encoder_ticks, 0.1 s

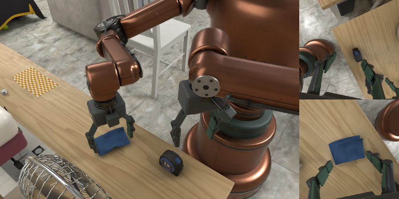R joints 63 49 -42 102 73 -105 171, 654 -226 786, 0 0 -100, -91 42 0, 110. L joints 101 42 -71 86 -83 94 -63, 574 12 916, 1 0 -100, 78 -62 1, 85. Torso joints 257. Camera 971 173 1466, -56 -43 -71, -61 80 -1
2768,2608,1567,3209,2881,852,3997,110,3194,2522,1241,3024,1105,3120,1335,85,257

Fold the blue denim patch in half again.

2769,2608,1567,3208,2881,852,3997,110,3194,2522,1241,3024,1105,3120,1335,85,257
